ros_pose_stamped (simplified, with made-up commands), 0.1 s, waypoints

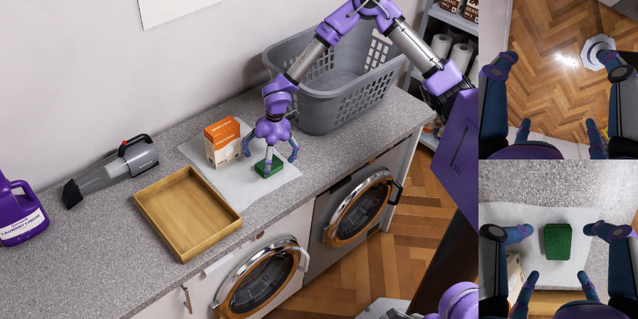R 538 -471 74, 8 1 -100, 36 93 4, 134, tips 0 -77 179, 77 0 179, 0 77 179, -77 0 179. L 444 406 257, 0 0 -100, 0 -100 0, 195, tips 0 110 179, 110 0 179, 0 -110 179, -110 0 179. Camera 886 667 1266, -14 -69 -71, -97 23 -3
right_pose: {position: {x: 0.5377, y: -0.4715, z: 0.0743}, orientation: {x: 0.183, y: 0.982, z: 0.014, w: 0.037}}
right_gripper: {position: 0.1344}
right_thumb: {thumb_x: 0.0000, thumb_y: -0.0770, thumb_z: 0.1788}
right_index: {index_x: 0.0770, index_y: 0.0000, index_z: 0.1786}
right_middle: {middle_x: 0.0000, middle_y: 0.0770, middle_z: 0.1786}
right_ring: {ring_x: -0.0770, ring_y: 0.0000, ring_z: 0.1786}
left_pose: {position: {x: 0.4437, y: 0.4056, z: 0.2569}, orientation: {x: -1.000, y: 0.000, z: 0.000, w: 0.000}}
left_gripper: {position: 0.1954}
left_thumb: {thumb_x: 0.0000, thumb_y: 0.1098, thumb_z: 0.1788}
left_index: {index_x: 0.1099, index_y: 0.0000, index_z: 0.1788}
left_middle: {middle_x: 0.0000, middle_y: -0.1099, middle_z: 0.1788}
left_ring: {ring_x: -0.1099, ring_y: 0.0000, ring_z: 0.1788}

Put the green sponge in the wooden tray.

right_pose: {position: {x: 0.5372, y: -0.4723, z: 0.0382}, orientation: {x: 0.183, y: 0.982, z: 0.016, w: 0.040}}
right_gripper: {position: 0.1346}
right_thumb: {thumb_x: 0.0000, thumb_y: -0.0768, thumb_z: 0.1788}
right_index: {index_x: 0.0774, index_y: 0.0000, index_z: 0.1786}
right_middle: {middle_x: 0.0000, middle_y: 0.0774, middle_z: 0.1786}
right_ring: {ring_x: -0.0775, ring_y: 0.0000, ring_z: 0.1786}
left_pose: {position: {x: 0.4440, y: 0.4056, z: 0.2567}, orientation: {x: -1.000, y: 0.000, z: 0.000, w: 0.000}}
